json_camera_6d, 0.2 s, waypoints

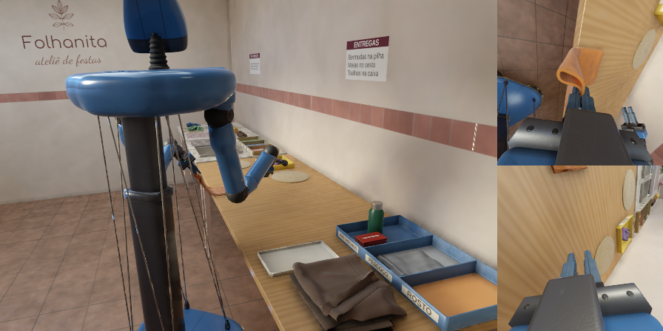R 94 43 1942, -7 48 88, -12 -88 47, 18. L -292 42 2022, 61 70 38, 74 -67 4, 6. Base. Camera 720, -4 -96 -28
{"right": {"position": [0.094, 0.043, 1.942], "rotation": [-0.990, 0.072, -0.118, -0.119, -0.876, 0.468], "gripper": 0.018}, "left": {"position": [-0.292, 0.042, 2.022], "rotation": [-0.278, -0.257, 0.926, 0.742, -0.669, 0.037], "gripper": 0.006}, "base": [0.000, 0.000, 0.000]}

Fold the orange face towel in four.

{"right": {"position": [0.094, 0.043, 1.941], "rotation": [-0.990, 0.072, -0.120, -0.120, -0.875, 0.468], "gripper": 0.018}, "left": {"position": [-0.278, 0.034, 2.025], "rotation": [-0.271, -0.258, 0.927, 0.790, -0.610, 0.062], "gripper": 0.006}, "base": [0.000, 0.000, 0.000]}
